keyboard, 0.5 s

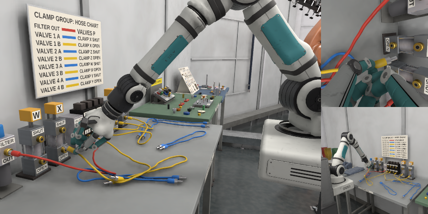R -253 288 707, -67 74 1, -20 -20 96, 13, tips 0 -12 148, -20 7 93, 16 21 146, -5 2 149, 12 4 124. Base. Camera 393, 0 22 98, 100 -1 0

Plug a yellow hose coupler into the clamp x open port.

> a1 f1 w5 k1 j1 x3
